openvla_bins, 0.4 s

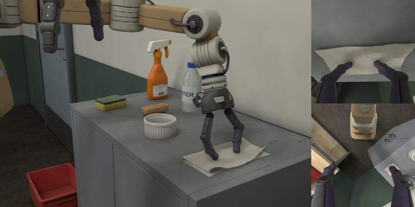R -109 -95 465, 0 96 28, 23 -28 93, 126, tips 0 -74 146, 0 74 147. L 166 112 788, 17 99 2, 84 -16 53, 52, tips 0 35 146, 0 -34 146. Camera 349, 0 -96 -28

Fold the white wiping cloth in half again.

129 128 128 128 128 128 255 128 128 128 128 128 128 131 122 126 128 128 128 106 128 128 128 128 128 128
